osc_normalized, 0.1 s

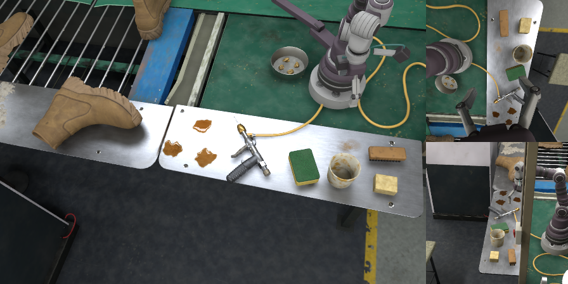R 162 152 261, -5 3 -100, 45 89 0, 80. Camera 630 464 939, -17 -47 -87, -85 51 -10

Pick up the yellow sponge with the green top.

[0.026, 0.004, -0.057, 0.021, 0.030, -0.155, -0.74]
